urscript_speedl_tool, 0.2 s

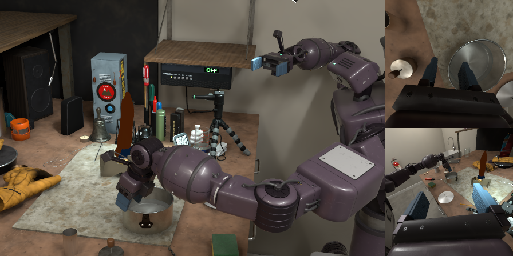R 272 450 1686, -66 7 -75, -75 1 67, 94. L -155 693 1168, -32 93 21, 54 0 84, 46. Camera 805, 1 38 93, 100 -3 0

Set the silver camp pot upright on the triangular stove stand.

speedl(in_tool([0.000, 0.000, 0.000, 0.00, 0.00, 0.00]), a=5) # right
rq_move(0) # right
speedl(in_tool([-0.046, 0.023, 0.111, 0.00, 0.00, 0.00]), a=5) # left
rq_move(130) # left
